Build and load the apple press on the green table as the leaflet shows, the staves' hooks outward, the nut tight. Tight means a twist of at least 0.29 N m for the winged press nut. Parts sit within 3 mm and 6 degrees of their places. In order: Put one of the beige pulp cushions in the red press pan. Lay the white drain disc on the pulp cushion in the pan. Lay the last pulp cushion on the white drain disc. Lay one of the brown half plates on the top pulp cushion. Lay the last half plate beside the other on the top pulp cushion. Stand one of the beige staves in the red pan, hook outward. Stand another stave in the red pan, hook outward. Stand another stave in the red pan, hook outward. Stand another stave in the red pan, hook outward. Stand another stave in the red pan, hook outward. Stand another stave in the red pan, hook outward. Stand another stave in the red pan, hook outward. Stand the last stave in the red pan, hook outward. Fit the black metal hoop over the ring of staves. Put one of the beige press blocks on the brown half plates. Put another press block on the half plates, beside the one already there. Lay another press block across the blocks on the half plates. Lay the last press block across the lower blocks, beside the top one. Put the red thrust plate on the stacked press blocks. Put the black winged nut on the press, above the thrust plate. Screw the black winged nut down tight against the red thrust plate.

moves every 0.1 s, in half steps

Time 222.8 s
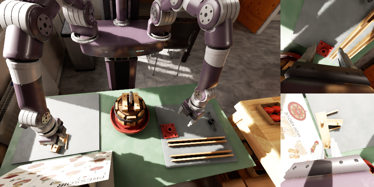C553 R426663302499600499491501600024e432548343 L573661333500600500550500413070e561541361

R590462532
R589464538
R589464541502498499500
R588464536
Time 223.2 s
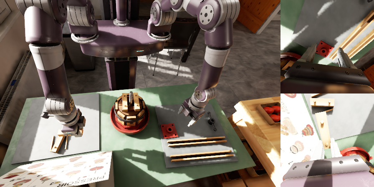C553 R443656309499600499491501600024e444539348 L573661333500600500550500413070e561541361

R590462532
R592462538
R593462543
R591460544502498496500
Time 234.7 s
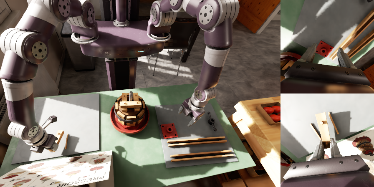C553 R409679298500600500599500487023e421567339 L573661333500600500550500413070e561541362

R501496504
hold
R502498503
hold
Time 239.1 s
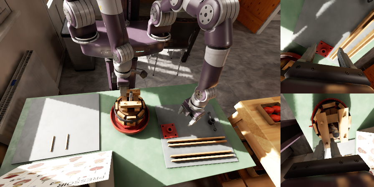C553 R490637353499600500510500400023e467518378 L573661333500600500550500413070e561541362

R498508501
R498504501
hold
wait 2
R498502504
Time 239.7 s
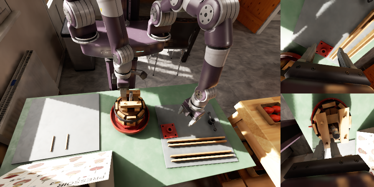C553 R490638353500600500510500400023e468519378 L573661333500600500550500413070e561541362

R500504503
R500506503
R500508503
R500508503
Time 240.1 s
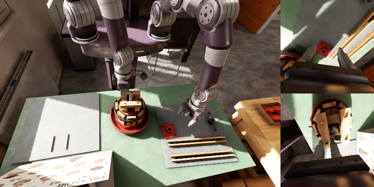C553 R490639353500600500510500400023e469520377 L573661333500600500550500413070e561541362

R498508501
R500506503
R499504506
R498502504
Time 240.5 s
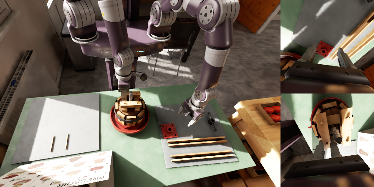C553 R490641353500600500510500400023e469521377 L573661333500600500550500413070e561541362

hold
hold
R498502504501500502514
R498502504501500502508
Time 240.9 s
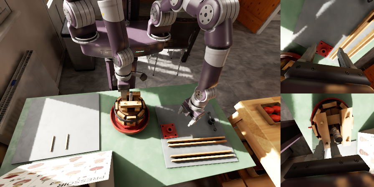C553 R490641353500600500509500400025e469521376 L573661333500600500550500413070e561541362

hold
hold
hold
hold
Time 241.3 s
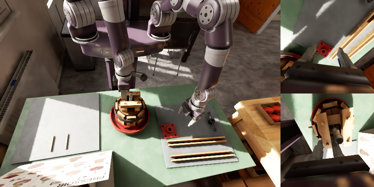C553 R490641354499600501510501400031e470522376 L574661333500600500550500413070e561541362

R496476501 L475508494500498500486
R494456499497500500500 L452518486
R483456498 L436524478500496500500
R466470501500500500539 L433528475500494500500
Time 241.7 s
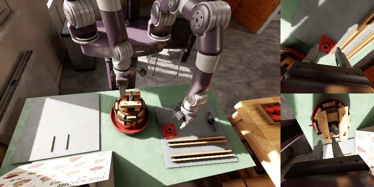C553 R488634353500600499509499400031e466517380 L563666329500600501552500415056e555545358

R438490502 L449538483
R415508504 L472542489
R403522508e464498479 L488534494
R403532508 L497520500
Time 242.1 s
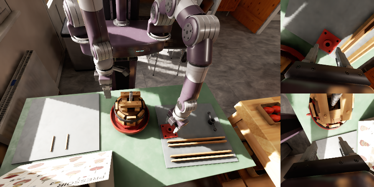C553 R470636354500600500509500400070e458514379 L557674327500600501553501415056e551553354

R402536507 L498510501
R400538508
R403540508
R403542508
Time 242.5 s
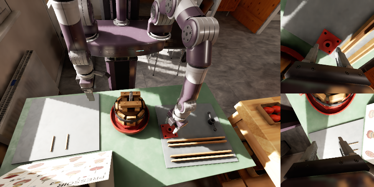C553 R448646355500600500509500400070e448519371 L557675327500600500553500415056e551554354

R405540504 L501498502
R407538503
R406536499500500500500
R406534499
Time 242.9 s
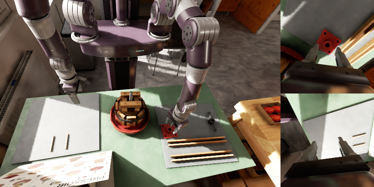C553 R428655356501600500509500400070e431527362 L558675327500600500553500415056e551554354

R412532499
R422526499
R440518500
R458512501
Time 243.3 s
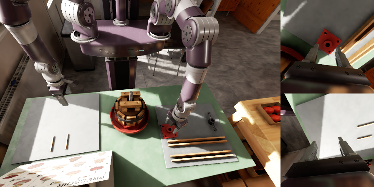C553 R413661356501600500509500400070e416534363 L557675327500600500553500415056e551554354

R477504500
hold
hold
hold
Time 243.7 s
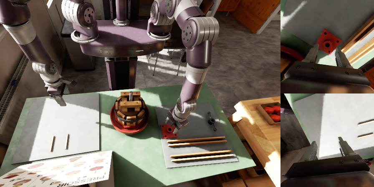C553 R411661356500600500509500400070e415535364 L557675327500600500553500415056e551554354

hold
hold
R502500503
hold
hold
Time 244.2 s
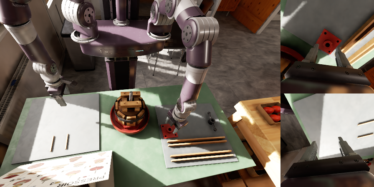C553 R411662356500600500509500400070e416535364 L557675327500600500553500415056e551554354

hold
L500514503499500498500
L500528503
L502536503
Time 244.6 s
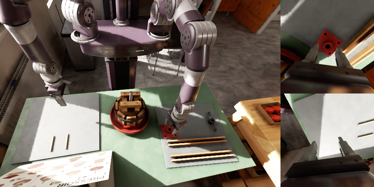C553 R411662356500600500509500400070e416535364 L557679327500600500553500415056e551557353

L503536500
L501530502
L500520500
R500498503
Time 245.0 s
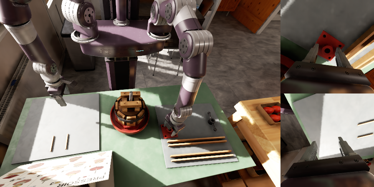C553 R411662356500600500509500400070e416535364 L558686327500600500553500415056e551564352

hold
L500498503498500501460
L500500503498500501460
L501500502500500500460
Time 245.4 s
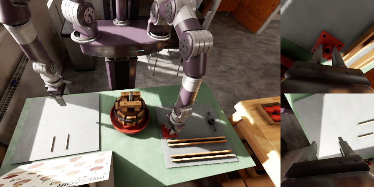C553 R411662356500600500509500400070e415535364 L557686327500600500553500415033e551564352

L500498503500500500490
L500496503500500500490
L501484502500500500490
L502468503
L501460502
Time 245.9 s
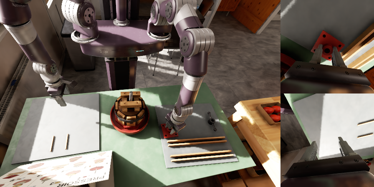C553 R411662356500600500509500400070e415535364 L558683327500600499553499415033e551561353

L500462503
L500476500
hold
hold
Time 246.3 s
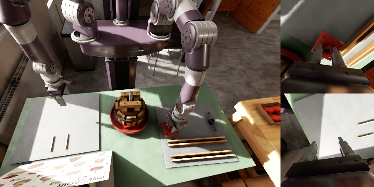C553 R411662356500600500509500400070e415535364 L558678327500600500553500415033e551557353

hold
L486474508
L470448513
L459426519500502500500
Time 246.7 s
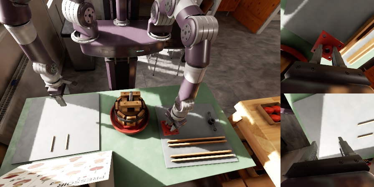C553 R411662356500600500509500400070e415535364 L555673328500600499553499415033e549551354

L455414524
L453408524500504500500
L451408522
L451408522501502502500
